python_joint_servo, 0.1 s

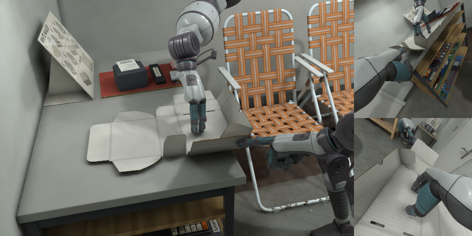R joints 91 41 -86 97 91 -48 -33, 680 -34 825, 0 1 -100, 16 99 1, 54, tips 21 20 153, 30 95 155, 6 95 154. L joints 46 80 -54 125 45 -21 21, 547 292 820, 18 -13 -98, -77 60 -22, 0, tips 36 -102 107, 38 -182 113, 8 -50 80. Torso joints 469. Base. Camera 957 1006 1470, -17 -85 -50, -97 23 -6
right.servo_j([1.595, 0.718, -1.508, 1.698, 1.586, -0.832, -0.573])
right.gripper.move(0.054)
right.move_thumb(0.021, 0.020, 0.153)
right.move_index(0.030, 0.095, 0.155)
right.move_middle(0.006, 0.095, 0.154)
left.servo_j([0.798, 1.398, -0.943, 2.173, 0.790, -0.375, 0.365])
left.gripper.move(0.000)
left.move_thumb(0.036, -0.102, 0.107)
left.move_index(0.038, -0.182, 0.113)
left.move_middle(0.008, -0.050, 0.080)
torso.move(0.469)
base.move(0.000, 0.000, 0.000)

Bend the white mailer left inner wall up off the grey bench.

right.servo_j([1.594, 0.717, -1.509, 1.696, 1.585, -0.831, -0.575])
right.gripper.move(0.055)
right.move_thumb(0.020, 0.020, 0.154)
right.move_index(0.029, 0.095, 0.155)
left.servo_j([0.928, 1.376, -0.980, 2.135, 1.226, -0.453, -0.091])
left.move_thumb(0.037, -0.101, 0.107)
left.move_index(0.043, -0.176, 0.120)
